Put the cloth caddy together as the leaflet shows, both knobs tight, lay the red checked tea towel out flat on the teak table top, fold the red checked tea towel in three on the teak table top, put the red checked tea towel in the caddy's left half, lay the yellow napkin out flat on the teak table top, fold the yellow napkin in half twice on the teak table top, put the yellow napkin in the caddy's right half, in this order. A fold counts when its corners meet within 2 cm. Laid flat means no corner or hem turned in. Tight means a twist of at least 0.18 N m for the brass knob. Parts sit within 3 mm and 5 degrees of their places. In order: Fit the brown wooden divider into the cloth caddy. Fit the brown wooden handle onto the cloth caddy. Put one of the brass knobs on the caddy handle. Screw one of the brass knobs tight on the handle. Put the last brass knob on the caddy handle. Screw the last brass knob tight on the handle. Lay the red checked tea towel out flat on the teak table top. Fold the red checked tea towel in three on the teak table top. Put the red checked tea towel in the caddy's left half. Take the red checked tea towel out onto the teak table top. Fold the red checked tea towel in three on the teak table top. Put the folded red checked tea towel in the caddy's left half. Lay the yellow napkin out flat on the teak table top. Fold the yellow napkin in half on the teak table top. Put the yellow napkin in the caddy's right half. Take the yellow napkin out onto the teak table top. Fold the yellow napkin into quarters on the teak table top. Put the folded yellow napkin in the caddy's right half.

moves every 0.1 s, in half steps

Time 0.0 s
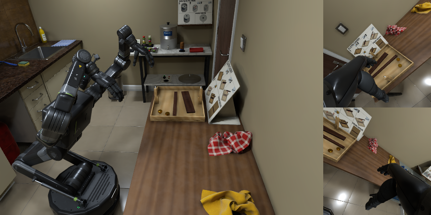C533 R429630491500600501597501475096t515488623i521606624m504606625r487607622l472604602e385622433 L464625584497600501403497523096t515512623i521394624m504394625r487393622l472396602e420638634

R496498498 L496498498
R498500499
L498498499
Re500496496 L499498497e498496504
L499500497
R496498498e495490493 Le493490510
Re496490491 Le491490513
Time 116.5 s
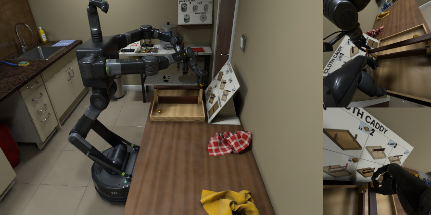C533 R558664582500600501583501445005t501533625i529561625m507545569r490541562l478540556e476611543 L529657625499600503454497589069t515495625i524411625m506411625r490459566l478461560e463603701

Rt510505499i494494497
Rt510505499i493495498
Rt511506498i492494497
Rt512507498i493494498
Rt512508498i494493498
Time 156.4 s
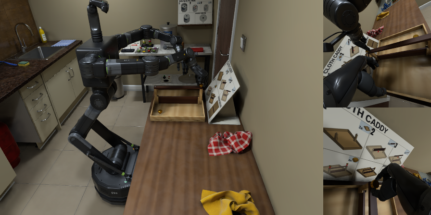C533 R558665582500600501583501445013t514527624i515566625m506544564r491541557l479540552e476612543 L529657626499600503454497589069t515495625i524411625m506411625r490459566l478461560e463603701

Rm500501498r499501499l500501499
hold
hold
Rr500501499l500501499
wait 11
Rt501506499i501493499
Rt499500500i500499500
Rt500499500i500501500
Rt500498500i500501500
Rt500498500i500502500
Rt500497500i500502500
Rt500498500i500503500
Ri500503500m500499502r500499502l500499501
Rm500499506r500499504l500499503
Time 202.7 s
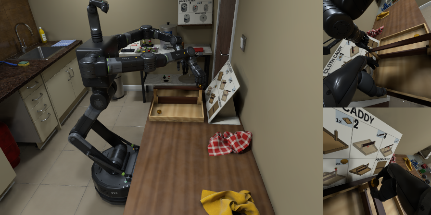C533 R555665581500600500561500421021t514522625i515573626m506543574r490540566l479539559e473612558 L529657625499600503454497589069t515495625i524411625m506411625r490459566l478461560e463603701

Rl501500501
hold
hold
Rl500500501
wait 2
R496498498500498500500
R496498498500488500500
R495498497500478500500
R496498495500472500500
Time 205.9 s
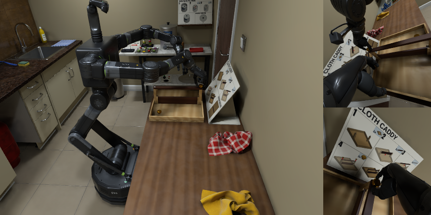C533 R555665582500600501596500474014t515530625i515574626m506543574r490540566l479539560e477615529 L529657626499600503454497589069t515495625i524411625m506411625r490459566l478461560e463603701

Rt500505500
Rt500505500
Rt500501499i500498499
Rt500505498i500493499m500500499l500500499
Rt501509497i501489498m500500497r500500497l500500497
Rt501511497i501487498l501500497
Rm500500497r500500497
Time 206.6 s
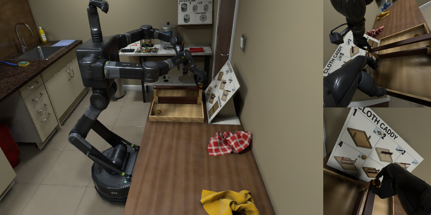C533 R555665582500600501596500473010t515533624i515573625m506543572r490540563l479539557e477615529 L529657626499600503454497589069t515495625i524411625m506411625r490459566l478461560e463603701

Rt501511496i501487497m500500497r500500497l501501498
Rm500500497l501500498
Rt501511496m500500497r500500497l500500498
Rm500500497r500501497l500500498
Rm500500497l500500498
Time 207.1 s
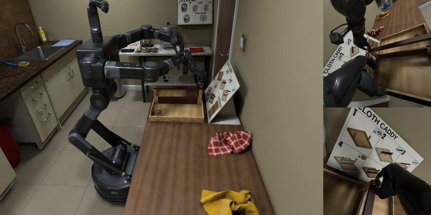C533 R556665582500600501596500474010t515533624i515572625m506544567r490541559l479540554e477615529 L529657626499600503454497589069t515495625i524411625m506411625r490459566l478461560e463603701

Rm500500497r500501497l500501498
hold
Rm500501498r500501498l500501498
hold
hold
Rm500501499r500501499l500501499
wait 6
R499496497500502500500
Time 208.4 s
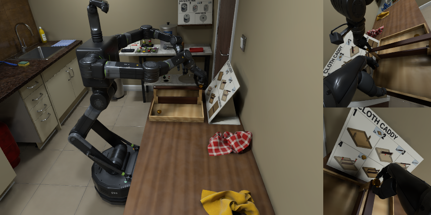C533 R556665582500600501596500473011t516533624i515572625m506545563r490543556l478542550e477615529 L529657626499600503454497589069t515495625i524411625m506411625r490459566l478461560e463603701

R499496497500508500500
R496496498500516500500
R496496498500520500500
R497496496500520500500
R497496496500520500500
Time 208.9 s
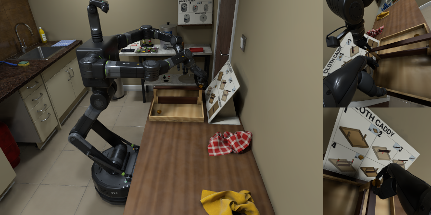C533 R556665582500600501592501461011t514533624i516572625m506545563r490543556l478542550e477615533 L529657626499600503454497589069t515495625i524411625m506411625r490459566l478461560e463603701

R497496496500522500500t503513497
R497496496498522499500
R497496496498522499500
R497498496500520500500
R498498495500516500500t506512496
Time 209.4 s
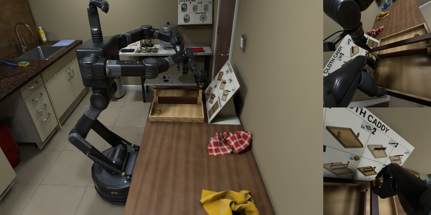C533 R556665582500600501584501446010t512533624i516572625m506545563r490543556l478542550e477615540 L529657626499600503454497589069t515495625i524411625m506411625r490459566l478461560e463603701

R497496494500510500500
R497496496500508500500
R497498496500508500500
R497496496498510499500t507513496
R497496496498508499500
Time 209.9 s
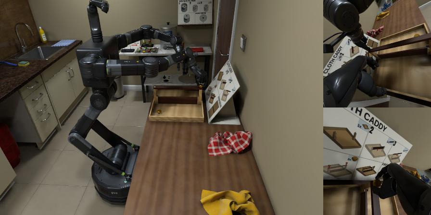C533 R556665583500600501581500441010t513533624i516571625m506545563r490543556l478542550e476614543 L529657625499600503454497589069t515495625i524411625m506411625r490459566l478461560e463603701

R497496496500508500500
R498496495500508500500
R498498495500508500500
R497496496500508500500
R497496496500508500500
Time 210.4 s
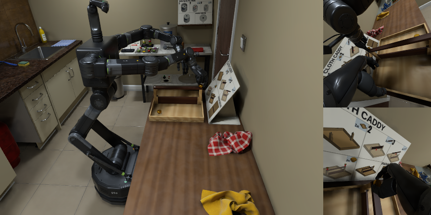C533 R557665583500600501577501436008t518535624i516570625m506545563r490543556l478542550e475614547 L529657626499600503454497589069t515495625i524411625m506411625r490459566l478461560e463603701

R496496495498508499500t501510497
R497496496498508499500
R497496496500508500500
R497496496500508500500
R496496495500508500500
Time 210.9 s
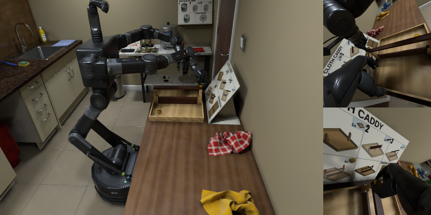C533 R557665583500600501573501432007t518536624i516570625m506545563r490543556l478542550e474613552 L529657626499600503454497589069t515495625i524411625m506411625r490459566l478461560e463603701

R497496496498508499500
R497496496500508500500
R496496498501508498500
R496496495501508498500t500509497
R494496495t498508498i501489498
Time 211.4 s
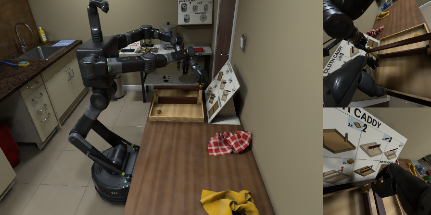C533 R557665583500600501569501427004t519538623i516569625m506545563r490543556l478542550e473613557 L529657626499600503454497589069t515495625i524411625m506411625r490459566l478461560e463603701

hold
hold
Rt497508497
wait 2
Rt498505498i500494498
Rt500501500i500499500
Rt500499500i500501500
Rt500498500i500501500
Rt499498500i500502500
Rt499497500i500502500
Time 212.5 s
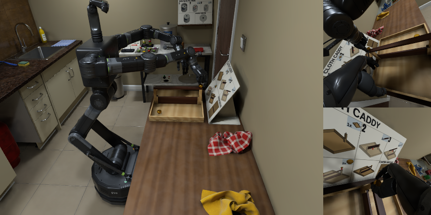C533 R557665583500600501568500427008t520535624i516572625m506545563r490543556l478542550e473613557 L529657626499600503454497589069t515495625i524411625m506411625r490459566l478461560e463603701

Rt498490501i500505500m500499503r500499502l500499502
Rt496485501i499505500m500498507r500499504l500499503
Rt496488500i499503500m500498507r500497505l501498506
Rt497494500i499499500m500499507r500499506l500499504
Ri500497500m500500505
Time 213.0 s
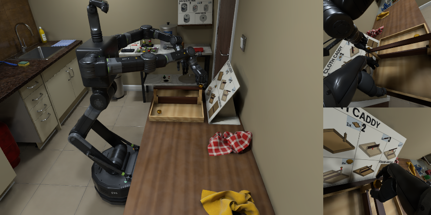C533 R557665583500600501568500427023t516521624i515575625m506543571r490540562l478540556e473613557 L529657625499600503454497589069t515495625i524411625m506411625r490459566l478461560e463603701

Ri500496500r500500504l500500502
Rt500501500i500497500
Rr500500502
Rm500500501l501500502
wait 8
R497488496500496500500t500496500i500503500
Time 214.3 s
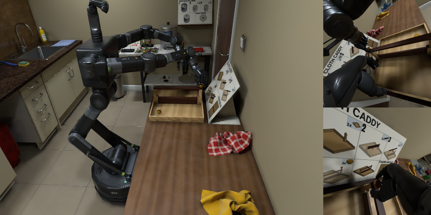C533 R557665583500600501568500427021t515522624i515573625m506543574r490540566l479540559e473613557 L529657626499600503454497589069t515495625i524411625m506411625r490459566l478461560e463603701

R497478496500490500500
R497470494500482500500t500491500i500508500
R496472491500474500500t500498500i500502500
R496480491500468500500t500494500i500506500
R496486491500464500500t500498500i500501500
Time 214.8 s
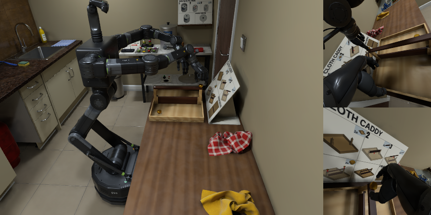C533 R557659582500600500582500442032t515514624i515580626m506543574r490540566l479540559e476612545 L529657625499600503454497589069t515495625i524411625m506411625r490459566l478461560e463603701

R496492495502462501500t500494500i500506500
R496492495502460501500t500498500i500501500
R497492496501460498500t500495500i500505500
R497492494501462498500t500498500i500502500e503492452
R496494495500462500500t500496500i500504500
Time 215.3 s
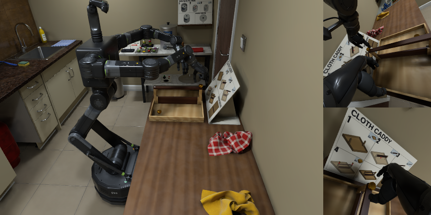C533 R557658581500600500596500472040t515509624i515585626m506543574r490540566l479540559e477612531 L529657626499600503454497589069t515495625i524411625m506411625r490459566l478461560e463603701

R498492495502460501500
R497496496502460501500t500497500i500503500
R498496495500462500500t500497500
R497496496500462500500t500497500i500502500
R497494496502462501500t500497500i500503500
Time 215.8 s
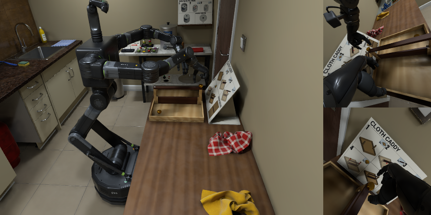C533 R557657581500600500600500506046t515505624i515588626m506543574r490540566l479540559e477613523 L529657625499600503454497589069t515495625i524411625m506411625r490459566l478461560e463603701

R496494498502462501500
R497496496501462498500t500497500i500503500
R496496498501462498500t500498500
R496498495500460500500t500497500i500502500e498502486
R495498497502460501500
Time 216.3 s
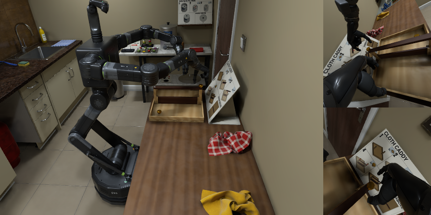C533 R557657581499600500592501539051t515501625i515592626m506543574r490540566l479540559e476614518 L529657625499600503454497589069t515495625i524411625m506411625r490459566l478461560e463603701

R496496498500462500500t500498500i500502500
R496496498500464500500
R496498498500468500500t500499500i500502500
R495498497502474501500
R496498498500482500500
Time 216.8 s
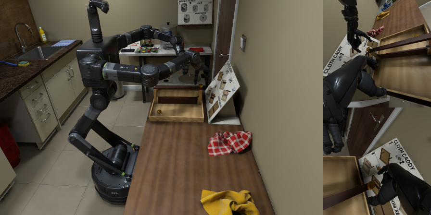C533 R557657581499600500578501562054t515500625i515594626m506543574r490540566l479540559e476616518 L529657626499600503454497589069t515495625i524411625m506411625r490459566l478461560e463603702

R496496498500490500500
hold
R496498498
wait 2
Rt500499500m500500501
Rt500497500i502503500m499501512
Rt500493500i505508500m499510532
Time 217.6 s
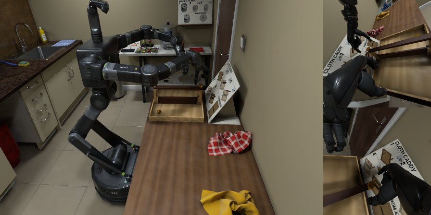C533 R557657581499600500576501565056t515499624i515595626m506543577r490540566l479540559e476616518 L529657626499600503454497589069t515495625i524411625m506411625r490459566l478461560e463603702

Rt500490499i506510499m499538547
Rt500492498i507507499m501560537
Ri504503499m501552518
Rm501526502
Rm500510499
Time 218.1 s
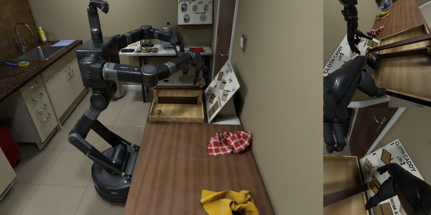C533 R557657581499600500576501564096t515488623i523603625m506603626r490540566l479540559e476616518 L529657626499600503454497589069t515495625i524411625m506411625r490459566l478461560e463603702

hold
Rt500499500m500503500
hold
hold
hold
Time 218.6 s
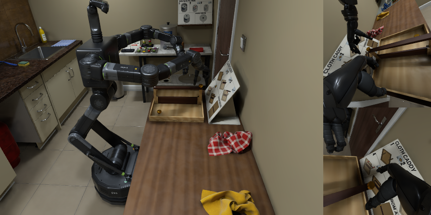C533 R557657581499600500576501564096t515488623i523602626m506607625r490540566l479540559e476616518 L529657625499600503454497589069t515495625i524411625m506411625r490459566l478461560e463603701

R498500499i501502499l500499500
R498504499501498498500t500505501i501500500m500497500
R498508499t500502501m500498500
R499510497500496500500t500506501i500496499m500493500
R496512498500496500500t500510500i500493499m500488500
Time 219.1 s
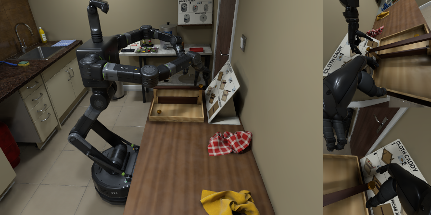C533 R557659581499600500575501566091t515493624i524597626m506601625r490540566l479539559e476617518 L529657625499600503454497589069t515495625i524411625m506411625r490459566l478461560e463603702

R496514500500496500500t500513500i500492499m500488500
R496516498501496498500t500512500i500491499m500488500
R498514499501494498500t500512500i500488500m500488500
R498512499502494501500t500512500i500488500m500488500
R498510499502494501500t500507500i500489500m500488500
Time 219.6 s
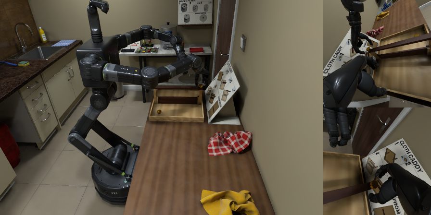C533 R557663582499600501572500569054t515513624i524580625m506582625r490540566l479539559e476619519 L529657625499600503454497589069t515495625i524411625m506411625r490459566l478461560e463603702

R498508499500494500500i500495500m500495500
R498506499t500503500i500496500m500496500
Rt500503500
Rt500504500i500499500
Rt500503500i500498500m500498500
Rt500501500i501500500m500499500
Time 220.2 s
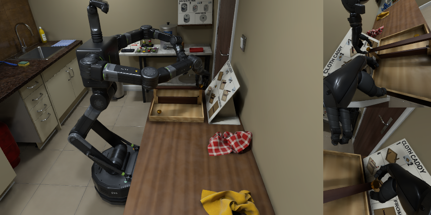C533 R557664582499600501571500571042t515518624i524574625m506575625r490540566l479539559e476620520 L529657626499600503454497589069t515495625i524411625m506411625r490459566l478461560e463603702

Rt500501500i500501500
Rt500504500i500497500m500496500
Rt500505499m500497499
Rt500501500i500498500m500498500
Rt500503500i500498500m500498500
Rt500510498i499495499m500495499r500500498l500501499
Rt500503500i500495500m500496500r500500501l500500501
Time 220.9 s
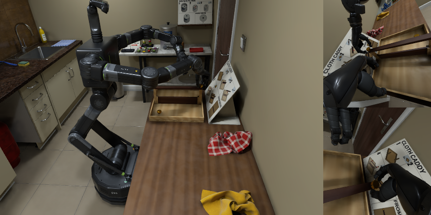C533 R557664582499600501571500571032t515524624i524570625m506570625r490540565l479539559e476620520 L529657626499600503454497589069t515495625i524411625m506411625r490459566l478461560e463603702

Rt500503500i500496500m500496500r500500501l500500501
Rt500497501i500497501m501497501
R496498498i500496500m501496500
Ri500495500m500495500
Rt500501500i500498500m500499500
Rt501513497i499494498m499495498r500500498l500500498
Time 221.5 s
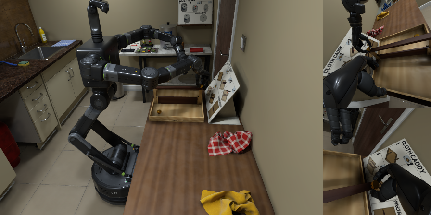C533 R557664582499600501571500571027t515523624i524564626m506565626r490540566l479539560e476620520 L529657626499600503454497589069t515495625i524411625m506411625r490459566l478461560e463603702

Rt502524493i498489496m499490495r500500497l501500497
Rt503529490i498485495m499486494
Rr500500497l501501497
Ri498485495m500486494r500500497
R497496496500508500500l500500498
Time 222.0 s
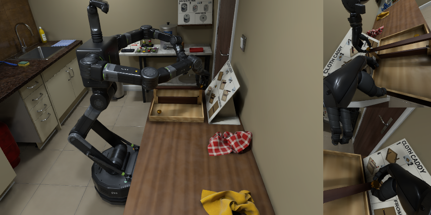C533 R557665582499600501571500571022t515527624i524563625m506564625r490540562l479540556e476620519 L529657626499600503454497589069t515495625i524411625m506411625r490459566l478461560e463603702

R497498496500514500500r500500497l500500498
R497496496500518500500l500500498
R499496497500520500500e500490496
R500496496500522500500r500501497l500501498
R498496495501522498500
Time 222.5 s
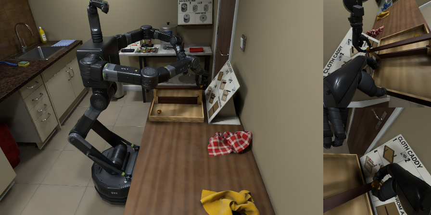C533 R557664582499600501580500560021t514527624i524562625m506565625r490540559l479540553e476619518 L529657626499600503454497589069t515495625i524411625m506411625r490459566l478461560e463603702

R498498495501522498500
R500498496500522500500
R501498494500522500500t507527490m499484493r499501499l500501499
R501498494500520500500
R499498493500516500500
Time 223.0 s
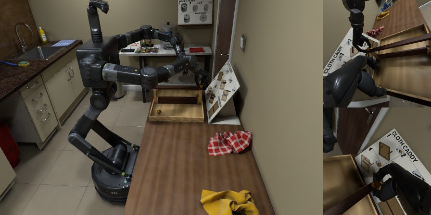C533 R557665582500600502589499546021t511527623i524561625m507565625r490542556l478541551e476619517 L529657626499600503454497589069t515495625i524411625m506411625r490459566l478461560e463603701

R499496493498512499500t510528490r500502499
R499496493498510499500
R499496493500510500500
R499496493500508500500t512528490
R501496494500508500500
